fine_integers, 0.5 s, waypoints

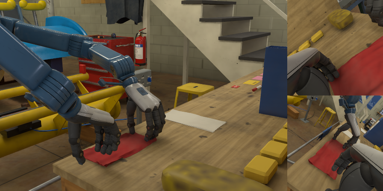R 608 -531 921, 2 7 -100, 66 75 7, 56, tips 22 28 176, 30 105 178, 6 106 178, -18 106 173, -39 109 155. L 790 -320 882, 0 -1 -100, -67 74 -1, 67, tips 16 -8 177, 29 -96 178, 6 -95 178, -17 -96 172, -39 -100 155. Camera 682 -1381 1345, 10 96 -28, 99 -11 -1
60780,-53121,92114,-11018,-29302,-1186,5617,2159,2764,17635,2964,10461,17801,602,10562,17783,-1759,10603,17272,-3916,10866,15525,78974,-32043,88224,11314,-29259,198,6655,1552,-754,17683,2945,-9562,17773,573,-9518,17799,-1744,-9618,17232,-3944,-9971,15487

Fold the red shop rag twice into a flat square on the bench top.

63570,-50880,90377,-11736,-28733,940,5592,2176,2758,17631,2966,10454,17803,600,10625,17790,-1763,10626,17270,-3859,10884,15523,79070,-32019,88144,11212,-28990,-899,6968,1596,-462,17675,2948,-9595,17780,569,-9594,17858,-1746,-9677,17237,-3927,-10042,15484
